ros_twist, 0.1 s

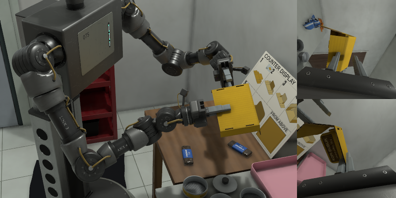R 633 22 342, 85 47 23, 2 -46 89, 1. L 600 144 356, 46 -88 12, -25 -1 97, 40. Camera 910 -1063 1142, -38 72 -57, 88 47 1

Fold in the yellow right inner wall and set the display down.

right_twist: {linear: {x: -0.005, y: -0.001, z: 0.009}, angular: {x: 0.50, y: 0.33, z: 0.19}}
right_gripper: {position: 0.000}
left_twist: {linear: {x: 0.039, y: -0.055, z: -0.021}, angular: {x: 0.00, y: 0.00, z: 0.00}}
left_gripper: {position: 0.040}
